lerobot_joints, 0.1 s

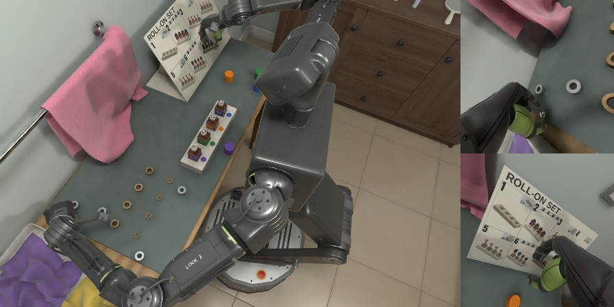R joints 58 105 -54 134 -113 69 -117, 352 -426 983, 0 0 -100, 91 -42 -1, 33, tips 15 23 124, 23 71 125, 6 71 125, -10 41 66, -21 39 60. L joints 68 52 -79 75 90 -43 -36, 597 299 815, 16 13 -98, -64 76 0, 18, tips 15 -24 125, 15 -70 126, 7 -43 74, -10 -40 66, -21 -39 60. Torso joints 381. Base. Camera 95 491 1836, 7 -49 -87, -97 -25 6
{"right_j1.pos": 57.8, "right_j2.pos": 105.2, "right_j3.pos": -53.6, "right_j4.pos": 133.7, "right_j5.pos": -112.8, "right_j6.pos": 68.7, "right_j7.pos": -117.2, "right_grip.pos": 34, "right_thumb_x.pos": 15.1, "right_thumb_y.pos": 22.9, "right_thumb_z.pos": 124.4, "right_index_x.pos": 23.4, "right_index_y.pos": 70.7, "right_index_z.pos": 125.1, "right_middle_x.pos": 6.3, "right_middle_y.pos": 70.8, "right_middle_z.pos": 125.0, "right_ring_x.pos": -9.7, "right_ring_y.pos": 40.6, "right_ring_z.pos": 65.7, "right_little_x.pos": -21.3, "right_little_y.pos": 39.2, "right_little_z.pos": 59.6, "left_j1.pos": 67.8, "left_j2.pos": 52.1, "left_j3.pos": -78.9, "left_j4.pos": 75.4, "left_j5.pos": 89.5, "left_j6.pos": -42.6, "left_j7.pos": -36.5, "left_grip.pos": 19, "left_thumb_x.pos": 14.8, "left_thumb_y.pos": -23.7, "left_thumb_z.pos": 124.6, "left_index_x.pos": 15.3, "left_index_y.pos": -70.3, "left_index_z.pos": 125.7, "left_middle_x.pos": 6.6, "left_middle_y.pos": -43.1, "left_middle_z.pos": 74.2, "left_ring_x.pos": -9.7, "left_ring_y.pos": -40.4, "left_ring_z.pos": 65.9, "left_little_x.pos": -21.3, "left_little_y.pos": -39.1, "left_little_z.pos": 59.7, "t1.pos": 381.4, "forward.pos": 0.0, "left.pos": 0.0, "turn_left.pos": 0.0}

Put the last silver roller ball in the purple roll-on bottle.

{"right_j1.pos": 57.8, "right_j2.pos": 105.2, "right_j3.pos": -53.6, "right_j4.pos": 133.7, "right_j5.pos": -112.8, "right_j6.pos": 68.7, "right_j7.pos": -117.2, "right_grip.pos": 34, "right_thumb_x.pos": 15.2, "right_thumb_y.pos": 22.7, "right_thumb_z.pos": 124.4, "right_index_x.pos": 23.6, "right_index_y.pos": 70.4, "right_index_z.pos": 125.0, "right_middle_x.pos": 6.3, "right_middle_y.pos": 71.1, "right_middle_z.pos": 125.8, "right_ring_x.pos": -9.7, "right_ring_y.pos": 40.6, "right_ring_z.pos": 65.5, "right_little_x.pos": -21.1, "right_little_y.pos": 38.6, "right_little_z.pos": 59.3, "left_j1.pos": 67.2, "left_j2.pos": 51.7, "left_j3.pos": -78.9, "left_j4.pos": 74.8, "left_j5.pos": 89.5, "left_j6.pos": -42.0, "left_j7.pos": -36.8, "left_grip.pos": 18, "left_thumb_x.pos": 14.7, "left_thumb_y.pos": -23.8, "left_thumb_z.pos": 124.6, "left_index_x.pos": 15.3, "left_index_y.pos": -70.1, "left_index_z.pos": 125.7, "left_middle_x.pos": 6.6, "left_middle_y.pos": -43.2, "left_middle_z.pos": 74.4, "left_ring_x.pos": -9.7, "left_ring_y.pos": -40.4, "left_ring_z.pos": 66.1, "left_little_x.pos": -20.8, "left_little_y.pos": -39.1, "left_little_z.pos": 58.9, "t1.pos": 381.4, "forward.pos": 0.1, "left.pos": 0.0, "turn_left.pos": 0.0}
